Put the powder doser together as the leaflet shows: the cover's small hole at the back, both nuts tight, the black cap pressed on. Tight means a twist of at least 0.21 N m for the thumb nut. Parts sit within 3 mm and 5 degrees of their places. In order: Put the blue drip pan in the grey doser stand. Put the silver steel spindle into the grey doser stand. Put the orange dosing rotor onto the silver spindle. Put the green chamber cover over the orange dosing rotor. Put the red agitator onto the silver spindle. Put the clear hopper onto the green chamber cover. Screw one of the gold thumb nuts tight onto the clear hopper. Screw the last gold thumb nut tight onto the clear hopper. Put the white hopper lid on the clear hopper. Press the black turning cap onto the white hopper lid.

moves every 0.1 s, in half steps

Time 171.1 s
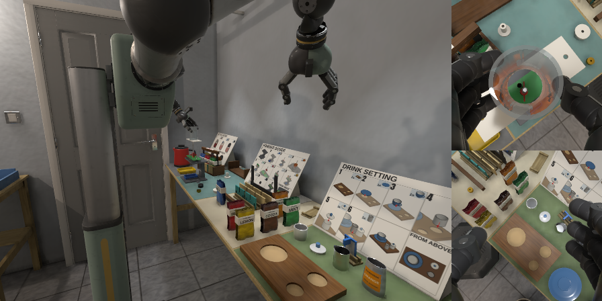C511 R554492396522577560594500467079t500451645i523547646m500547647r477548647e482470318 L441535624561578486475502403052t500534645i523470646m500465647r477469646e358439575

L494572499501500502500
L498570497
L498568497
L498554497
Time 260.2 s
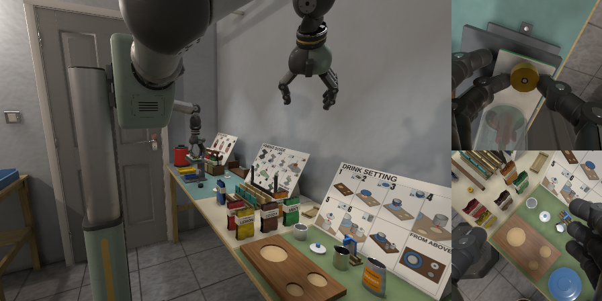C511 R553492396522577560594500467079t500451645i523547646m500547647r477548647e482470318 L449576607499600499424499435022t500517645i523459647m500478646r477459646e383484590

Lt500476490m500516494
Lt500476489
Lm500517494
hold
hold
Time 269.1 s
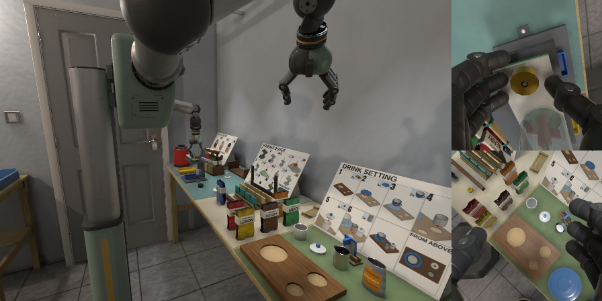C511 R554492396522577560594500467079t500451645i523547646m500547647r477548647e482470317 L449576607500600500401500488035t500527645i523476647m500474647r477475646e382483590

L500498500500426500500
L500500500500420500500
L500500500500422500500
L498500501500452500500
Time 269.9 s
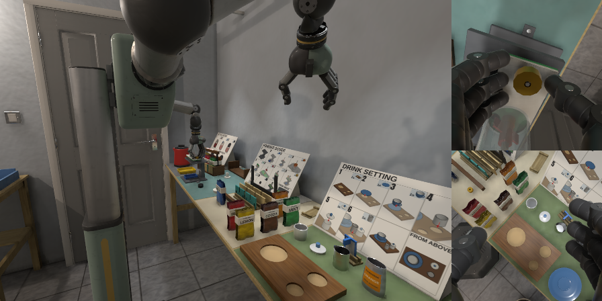C511 R554492396522577560594500467079t500451645i523547646m500547647r477548647e482470317 L450576607500600500424500435035t500527645i523476647m500474647r477475646e382484589

L498498501t500498500i500502500m500502500r500501500
L500498503t500494500i500505500m500506500r500505500
L501498502t500491500i500509500m500509500r500508500
Lt500489500i500511500m500511500r500510500
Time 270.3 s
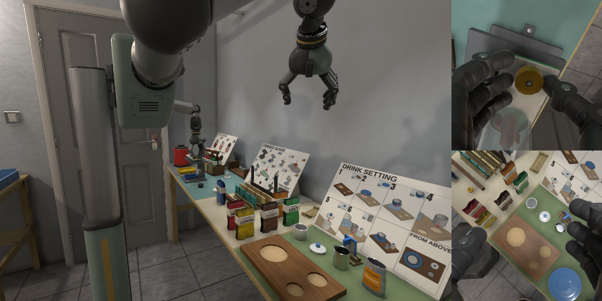C511 R554492396522577560594500467079t500451645i523547646m500547647r477548647e482470317 L450576608500600500424500435025t500523646i523481647m500481647r477480646e383484589

Lt500500499i500505500m500506500r500504500
L500498500500498500500i500505500m500501499r500505500
Lt500492497i500502499m500505498r500502499
Lt500478493i500508497m500510497r500507498
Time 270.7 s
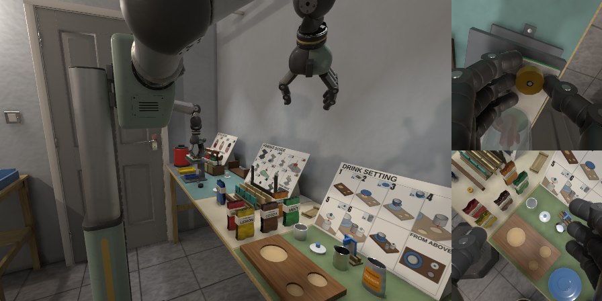C511 R554492396522577560594500467079t500451645i523547646m500547647r477548647e482470317 L450576608500600500424500435023t500523645i523487646m500483647r477486646e383485589

Lt500468486i500513494m500516494r500512495
Lt500467484i500513494m500519493r500513495
Lm500520492r500509496
L504498505t500474486i500504499
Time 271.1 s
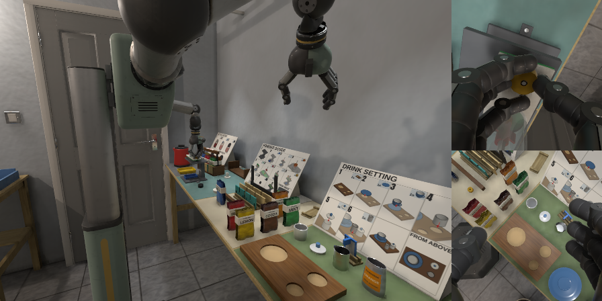C511 R553492396522577560594500467079t500451645i523547646m500547647r477548647e482470318 L449576607500600499424499435015t500514643i523500640m500481647r477498641e383485589

L502498509502504499500t500477488i500500501m500520493r500500501
L500500513502512499500t500479489m500519493
L498498514500520500500t500480490r500498501
L496498515500528500500t500480491i500499501m500518494
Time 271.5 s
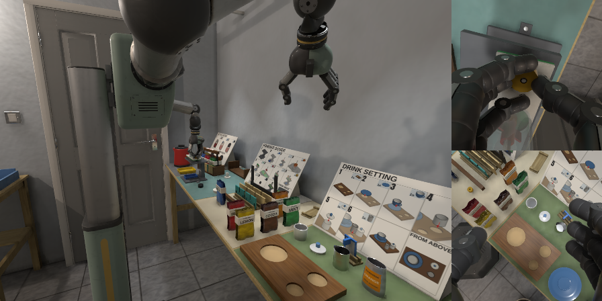C511 R554492396522577560594500467079t500451645i523547646m500547647r477548647e482470318 L449576607499600499417499444014t500513643i523500641m500481648r477497642e382484589

L498500514502536499500t500482491i500498501r500498500
L498500514502540499500t500482492m500517495r500498501
L501500514500542500500t500482492m500516495
L502500513500544500500
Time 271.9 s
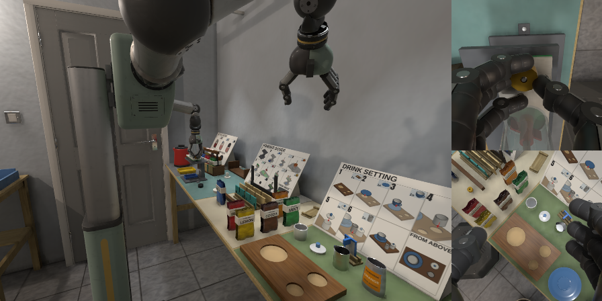C511 R554492395522577561594500467079t500451645i523547646m500547647r477548647e482470318 L449576608500600499404499472017t500515644i523497642m500480648r477496643e383484589

L502502513502542499500t500482492
L504502512502540499500t500482492m500517494r500499500
L503502510502526499500
Lt500482492i500502500m500516494
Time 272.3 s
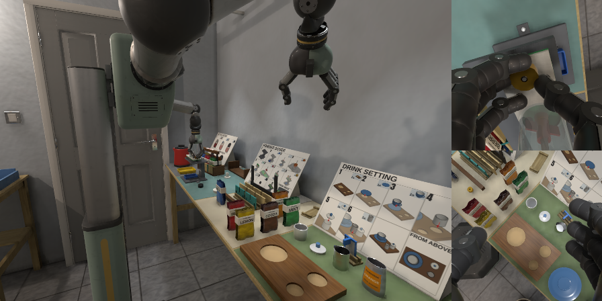C511 R554492396522577561594500467079t500451645i523547646m500547647r477548647e482470318 L449576608500600499400500494019t500516645i523495643m500479649r477495643e383484590

Lt500482492
hold
Lt500490498m500508498
Lt500477490m500517494
Lt500476490
hold
Lt500477490
Li500503499
L503504510
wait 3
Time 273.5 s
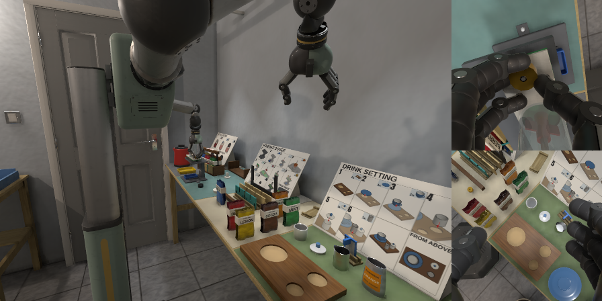C511 R553492395522577561594500467079t500451645i523547646m500547647r477548647e482470318 L449575608500600499400500494020t500516645i523494643m500478649r477495643e383484590

L502506516503502500500
L504508522503506500500
L505508526502510499500
L505508531503514498500
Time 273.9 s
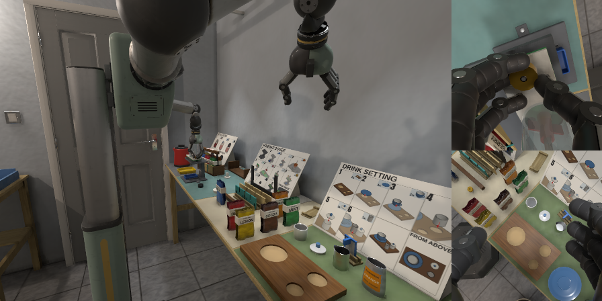C511 R553492394522576561594500467079t500451645i523547646m500547647r477548647e482470317 L449576608500600498400500501020t500516645i523493643m500478649r477495643e384485590

L505508531504520499500
L508508531504526499500
L510510530504526499500
L511508529506524498500
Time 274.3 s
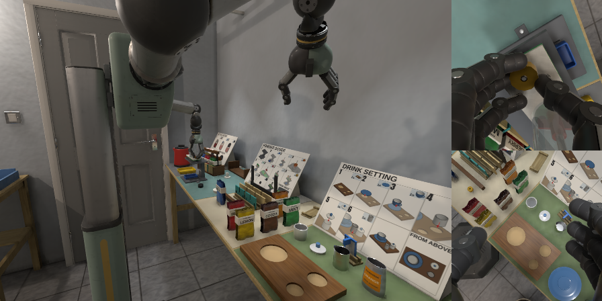C511 R553492395522576561594500467079t500451645i523547646m500547647r477548647e482470317 L449576608499600497402500519020t500516646i523491644m500479648r477495643e385486590

L511508529506516498500
hold
hold
L506506518t500482493i500505499m500513496
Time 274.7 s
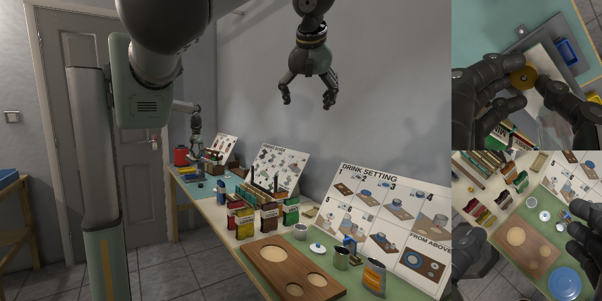C511 R553492395522576561594500467079t500451645i523547646m500547647r477548647e482470318 L449576609499600498403500524020t500516646i523490644m500479648r477495643e385486590

L502502509t500494498i500502500m500504499
L498502501t500501500i500500499m500499500
L498500497i500499500r500499500
L496498495r500498500
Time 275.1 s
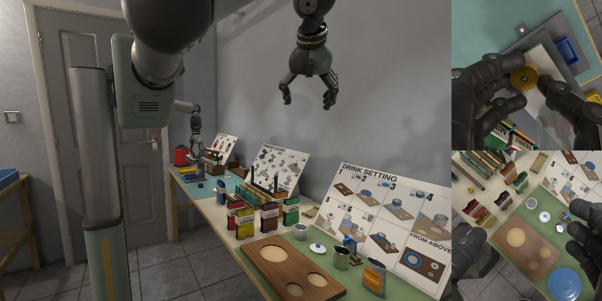C511 R554492396521577560594500467079t500451645i523547646m500547647r477548647e482470318 L449576608500600499403500524024t500519646i523490644m500477649r477494643e383484590

Lt500500499i500498500m500499499
L498498497t500502499i500496500m500497499r500496500
L498494497t500507499i500490502m500495499r500490502
L498474497t500511499i500485502m500494499r500485503
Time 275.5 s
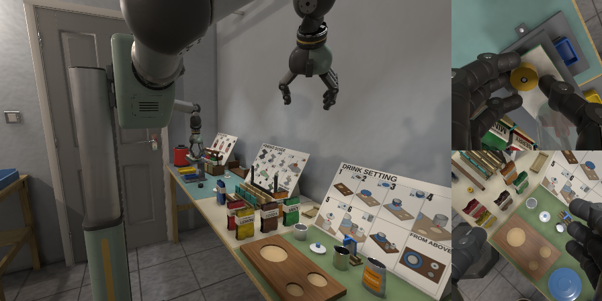C511 R554492396522577560594500467079t500451645i523547646m500547647r477548647e482470318 L449574608500600500403500524031t500522645i523483645m500473648r477488644e383483590

L499454498t500511499i500485502m500493499r500483503
L498456497m500496499r500486502
L496466495t500504500m500499500
L495474494m500501500e500480503
